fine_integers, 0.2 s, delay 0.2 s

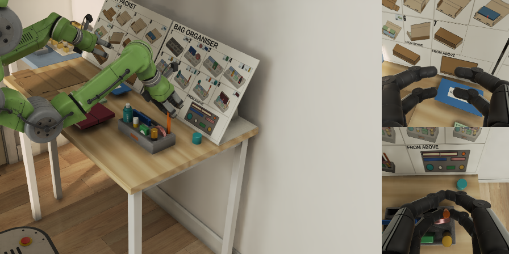R 581 -173 125, 53 7 -84, 14 -99 0, 0, tips 18 -4 145, 18 5 145, -18 12 146, -18 -9 145. L 553 274 158, 76 31 -57, 38 -93 0, 24, tips 18 20 131, 18 -20 131, -18 -20 131, -18 20 131. Base. Camera -134 -1261 878, 50 69 -53, 83 -56 6
58051,-17286,12456,-29728,-2099,-8717,0,1842,-441,14481,1842,507,14502,-1842,1169,14590,-1842,-934,14549,55311,27381,15772,-25867,-5028,-13541,2353,1843,2001,13066,1842,-1952,13068,-1842,-1979,13051,-1842,2033,13092,0,0,0

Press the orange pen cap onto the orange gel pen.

58044,-17274,13492,-29717,-2102,-8717,0,1842,1723,13061,1842,-2724,12257,-1842,-2436,12263,-1842,2587,12242,55319,27378,15797,-25867,-5028,-13539,2362,1843,1954,13066,1842,-1971,13033,-1842,-2026,13014,-1842,2023,13099,11,-9,-1
